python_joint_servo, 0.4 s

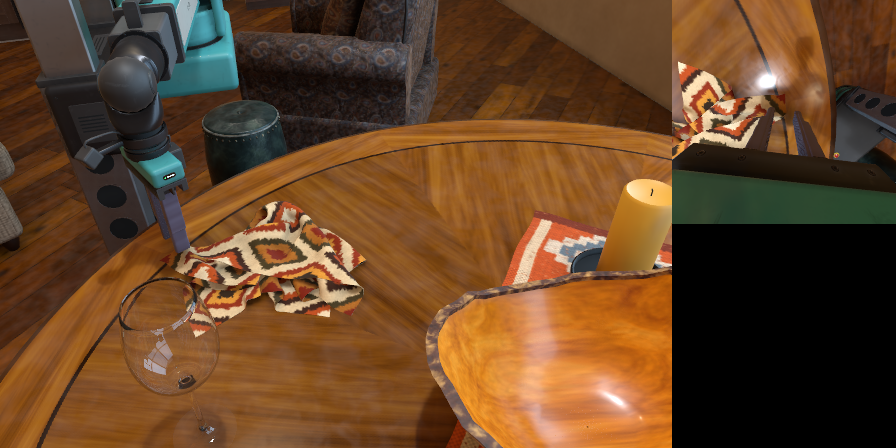R joints 94 91 80 0 -91 -122, 11 -598 29, 0 0 -100, -47 88 0, 36. Torso joints 529. Camera 171 -1328 580, 12 78 -62, 98 -19 -5
arm.servo_j([1.636, 1.585, 0.080, 0.000, -1.590, -2.122])
arm.gripper.move(0.036)
torso.move(0.529)

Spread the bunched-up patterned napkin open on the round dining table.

arm.servo_j([1.617, 1.674, 0.093, 0.001, -1.676, -1.952])
